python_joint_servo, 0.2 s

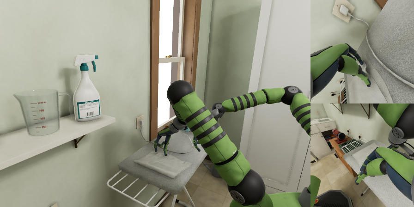R joints -7 52 44 95 -7 41 -21, 417 218 983, -51 10 -86, 21 98 -1, 13, tips 16 20 147, 15 63 144, 6 34 80. L joints 26 27 29 114 -89 68 85, 563 414 906, -29 31 -91, -78 -63 3, 35, tips 16 -5 146, 15 -77 144, 7 -33 81. Torso joints 406. Camera -413 670 1487, 94 -21 -27, -21 -98 1
right.servo_j([-0.126, 0.908, 0.772, 1.665, -0.128, 0.714, -0.362])
right.gripper.move(0.013)
right.move_thumb(0.016, 0.020, 0.147)
right.move_index(0.015, 0.063, 0.144)
right.move_middle(0.006, 0.034, 0.080)
left.servo_j([0.453, 0.463, 0.503, 1.994, -1.548, 1.186, 1.483])
left.gripper.move(0.035)
left.move_thumb(0.016, -0.005, 0.146)
left.move_index(0.015, -0.077, 0.144)
left.move_middle(0.007, -0.033, 0.081)
torso.move(0.406)

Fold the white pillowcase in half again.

right.servo_j([-0.171, 0.851, 0.782, 1.714, -0.192, 0.754, -0.414])
right.move_thumb(0.015, 0.018, 0.146)
right.move_index(0.015, 0.064, 0.144)
right.move_middle(0.006, 0.033, 0.081)
left.servo_j([0.454, 0.484, 0.491, 2.000, -1.572, 1.177, 1.512])
left.gripper.move(0.039)
left.move_thumb(0.015, -0.002, 0.145)
left.move_index(0.015, -0.079, 0.144)
left.move_middle(0.007, -0.034, 0.080)
